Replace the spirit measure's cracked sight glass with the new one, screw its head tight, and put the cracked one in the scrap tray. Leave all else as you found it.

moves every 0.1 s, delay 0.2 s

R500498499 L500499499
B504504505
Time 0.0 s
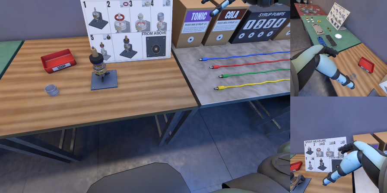C555 R547532359417555504501495600081t513490603i518589604m503590605e617561292 L399528287524560576595470494081t513510603i518411604m503411605e371530202

B514512517
B524522531
B530528538
B529527537
R497499500 B522519528
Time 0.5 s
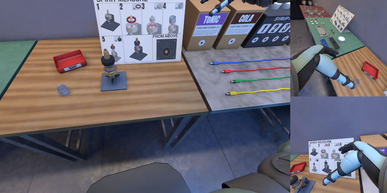C555 R546532359416555504501495600081t513490603i518589604m503590605e615561293 L398527287524560576595470494081t513510603i518411604m503411605e369531202

B510509513
hold
hold
hold
hold
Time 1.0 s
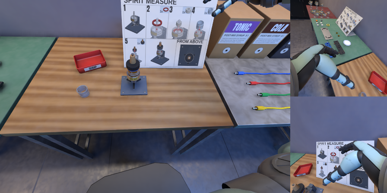C555 R548532358416555504501495600081t513490603i518589604m503590605e617562292 L400527286524560576595471494081t513510603i518411604m503411605e370530202

hold
hold
hold
hold
hold
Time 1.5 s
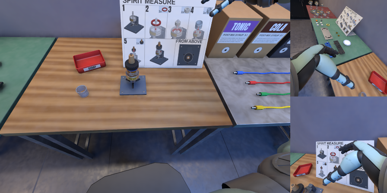C555 R547532359417555504501496600081t513490603i518589604m503590605e618561292 L399528286524561576595470494081t513510603i518411604m503411605e371530201

hold
hold
Le498504504
R500499498499500501500t500502501i500498501m500498500 L500499499500500499500
R498500495493502505500t500505501i500495501m500495500 L498499501502496493500
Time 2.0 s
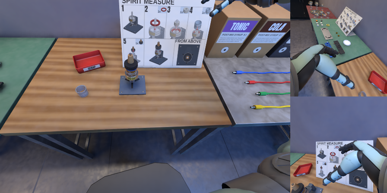C555 R547532359417555504501496600081t513490603i518589604m503590605e617561292 L399528287524561576595470494081t513510603i518411604m503411605e370531202

R496503493486503510500m500495500 L494500505505491485500
R494505491479505513500t500506500i500495500m500495500 L491503509507488478500
R491507489474507515500t500505500i500496500m500495500 L489504513507485473500
R490507488471508515500t500504501i500498500m500499500 L489506514506484470500
R490506489470509514500t500513501i500492501m500495500e494506505 L491508515505484470500
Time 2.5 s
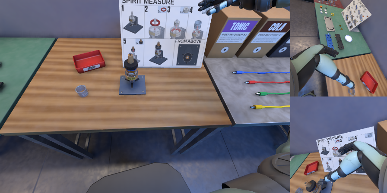C555 R544534355407538496507527596072t513497604i518581605m503583605e616564292 L395529292527545585581441506081t513510603i518411604m503411605e369534204

R489505489470511512500t500501500i500499500m500498500 L492509516504484470500
R488505489470512511500t500498499 L493510517502484469500
R488505490470513510500 L495512518500483469500e497509512
R487503491470513508500 L497513519499483470500
R487502491470514507500 L500515520497483470500
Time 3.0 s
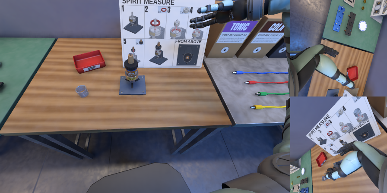C555 R537538350401514503513577562067t513500604i518579605m503580605e614565295 L391534302518526595529406520081t513510603i518411604m503410605e368539208

R486502492470516506500e489495513 L503516521495483470500
R486501492470517505500e487495515 L505517522493484471500e498512527
R485501493470517504500e486494516 L507518523491484471500
R484501494471518504500e484494517 L511519524489483472500
R484500494472519503500e482493517 L514518524488482473500
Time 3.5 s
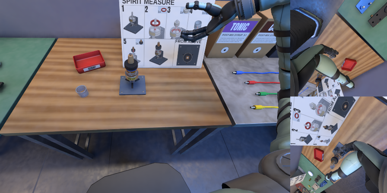C555 R529539347404512527513599504068t513499604i518580605m503580605e608562302 L392545315502531595466411530081t513510603i518411604m503410605e367545221

R484500494472519502500e480493518 L516518524486482474500
R484499495472519501500e478493518 L518518524484482476500
R483500496472520501500 L521519523483481477500
R482499496472521500500 L522518523482481478500
R482500496473521499500 L523517523481480480500
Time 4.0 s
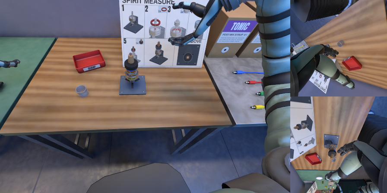C555 R520540345419530550501586449068t513499604i518580605m503580605e597559311 L400557329492559581419449529081t513510603i518411604m503410605e371554242

R482500497474521498500 L524516522480479482500
R481501498474522498500 L524516521479479483500
R481502498474522497500 L524515520479479485500
R481503498474522496500e469499511 L521512516482481488500
R481504499474522496500 L516508512486484491500
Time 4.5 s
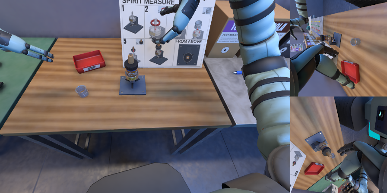C555 R510543344444562555475551418068t513499604i518580605m503580605e582555319 L413568340492588547401488505081t513510603i518411604m503410605e382559261

R480505499475523495500 L509504506492490495500
R480506500476523494500 L503500501
R480508500476523493500e477497504 L500498498500500500500
R480511500476523492500 L500498498
R481513501477523491500
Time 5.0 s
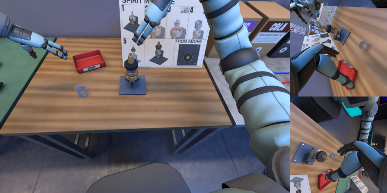C555 R500548344475590535442515420068t513499604i518580605m503580605e567554323 L418571344493594532401496490081t513510603i518411604m503410605e386560266

R481515502478523491500e480501502
R483514502481520492500
R488512501485516493500
R494507499492509496500
hold
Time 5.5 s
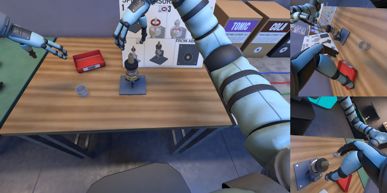C555 R491556344499600502416500446068t513499604i518580605m503580605e556554323 L418571343493594533401496490081t513510603i518411604m503410605e386559266

R501499498
hold
hold
hold
R501498499
L501497498
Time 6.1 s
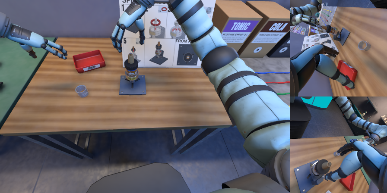C555 R490557343500600500415500448068t513499604i518580605m503580605e556555323 L418571343493594533401496490081t513510603i518411604m503410605e386559266

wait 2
R501498499
hold
R501502498500503500500t500503500i500499500m500499500
R500511497499509500500t500508501i500496501m500498500e505513498
R499518497499513500500t500503500i500499500m500499500e507519496
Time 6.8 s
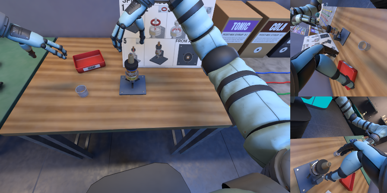C555 R490557343500600500414500450068t513499604i518580605m503580605e556556323 L418570343493594533401496490081t513510603i518411604m503410605e386559266

R499520498500513500500t500499500i500499500m500499500
R499521498500510500500
R500523498500505500500
R501522499
R501518499
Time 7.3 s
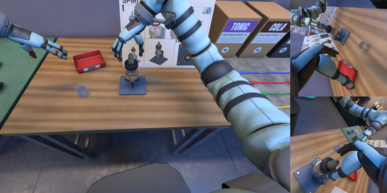C555 R489569343500600500406500467064t513501604i518578606m503578605e559567320 L418571343493594533401496490081t513510603i518411604m503410605e386559266

R501512498
R501505498
hold
hold
Rt500502500i500499500m500498500
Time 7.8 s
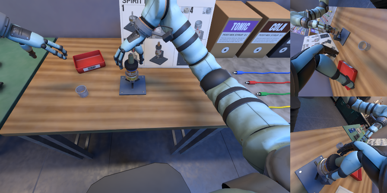C555 R490576343500600500406500467064t513501604i518577606m503578605e560572319 L418571343493594533401496490081t513510603i518411604m503410605e386559266

Rt500505500i500496500m500495500
Rt500505500m500495500
Rt500505500i500496500m500495500
Rt500505500i500496500m500495500
Rt500505500i500496500m500495500
Rt500501500i500496500m500495500
Rt500499500i500496500m500495500
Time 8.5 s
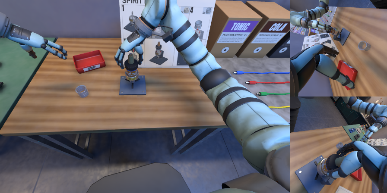C555 R490576343500600500406500467051t513507604i518572606m504571605e560571319 L418571343493594533401496490081t513510603i518411604m503410605e386559266

Ri500496500m500499500
Ri500495500
Ri500495500m500501500
Rt500511499i500495499m500496499
Rt501524497i500488498m500492499
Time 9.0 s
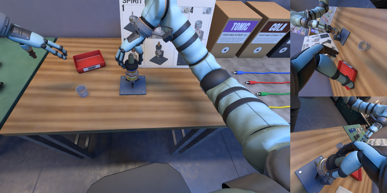C555 R490576343500600500406500467047t513507604i518566606m504568605e560571319 L418571343493594533401496490081t513510603i518411604m503410605e386559266

Rt502533492i499481495m500488497
R501498500500498501500t503532493
R500499500500478500500t503532492i499479495m500487497
R500499500500456500500
R501499500500446500500t501533492
R500499500500443500500
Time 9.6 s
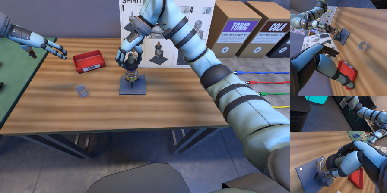C555 R489576343500600499422500437043t515509605i518565605m503566605e558563322 L418570343493594533401496490081t513510603i518411604m503410605e385559266

R500499500500443500500
R500499500500443501500t498533491
R499499500500443501500
R498499500501444500500
R498498499501444500500e456461478
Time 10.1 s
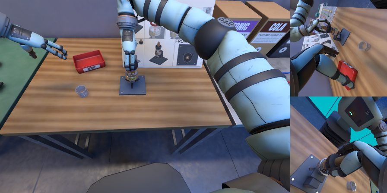C555 R490576343499600499520499402043t516510605i518565605m503566605e538533321 L418571343493594533401496490081t513510603i518411604m503410605e385559266

R498498499501443500500t496531492
R498498499501442499500
R498498498501442499500
R498498498501443500500
R498498497501443500500t497530492i499477494m501486496
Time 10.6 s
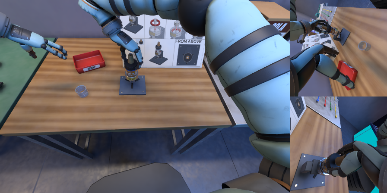C555 R490576344500600500596500471043t515511604i518566605m503567605e527516313 L418571343493594533401496490081t513510603i518411604m503410605e386559266

R498498496500442500500
R498498496500442500500
R499498496500443500500e534492505
R499498496500443501500
R500498496500443501500
